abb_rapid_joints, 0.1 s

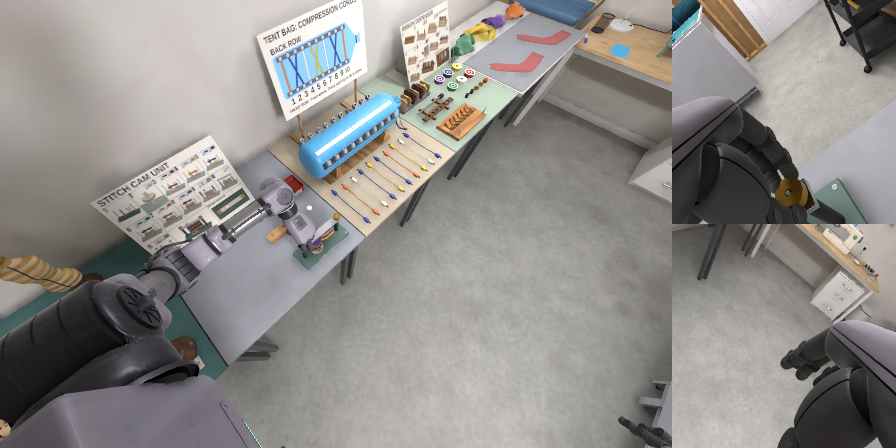R joints -8 58 125 40 -69 32, 455 -425 329, 0 0 -100, 100 0 0, 96, tips 15 -12 123, 26 105 124, 5 106 125, -16 106 122, -40 102 103. L joints -2 36 97 72 -92 -86, 362 367 128, 0 1 -100, 3 100 1, 18, tips 15 -29 124, 22 -64 125, 5 -62 125, -12 -43 56, -28 -40 51. Torso joints 802. Base. Head 45 62. Camera 206 45 916, 33 33 -88, 71 -71 0
T_ROB_R: MoveAbsJ [-7.8,58.5,125.0,40.4,-68.7,31.7], vmax, fine, tool0;
T_ROB_R: g_MoveTo 96.0;
T_ROB_R: Set_thumb [15.0,-12.0,123.1];
T_ROB_R: Set_index [25.9,105.4,124.4];
T_ROB_R: Set_middle [5.0,106.2,125.3];
T_ROB_R: Set_ring [-16.1,106.2,121.7];
T_ROB_R: Set_little [-39.7,102.0,103.2];
T_ROB_L: MoveAbsJ [-1.6,35.8,96.9,72.5,-91.6,-85.7], vmax, fine, tool0;
T_ROB_L: g_MoveTo 18.1;
T_ROB_L: Set_thumb [14.7,-29.5,124.0];
T_ROB_L: Set_index [21.9,-63.6,125.1];
T_ROB_L: Set_middle [5.0,-61.6,124.6];
T_ROB_L: Set_ring [-11.8,-43.2,55.8];
T_ROB_L: Set_little [-27.7,-39.9,50.6];
Set_torso [801.6];
Set_base [0.0,0.0,0.0];
Set_head [45.0,62.1];

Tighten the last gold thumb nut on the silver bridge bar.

T_ROB_R: MoveAbsJ [-7.9,58.6,125.0,40.6,-68.5,31.7], vmax, fine, tool0;
T_ROB_L: MoveAbsJ [3.1,32.3,93.1,69.2,-101.8,-95.4], vmax, fine, tool0;
T_ROB_L: g_MoveTo 3.5;
T_ROB_L: Set_thumb [16.3,-45.5,119.2];
T_ROB_L: Set_index [20.9,-55.7,123.3];
T_ROB_L: Set_middle [5.0,-55.6,121.9];
T_ROB_L: Set_ring [-11.7,-43.3,55.8];
T_ROB_L: Set_little [-27.2,-39.0,51.3];
Set_base [0.1,0.0,0.0];
Set_head [45.2,61.9];
